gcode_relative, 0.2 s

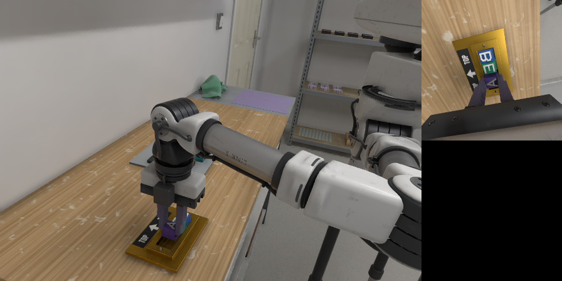R 704 15 47, 0 0 -100, -80 60 0, 25. Camera 793 485 463, -28 -86 -43, -96 27 9

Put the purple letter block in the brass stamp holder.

G91 G1 X-0.4 Y0.2 Z-1.2 A0.0 B0.0 C0.0 S19.5
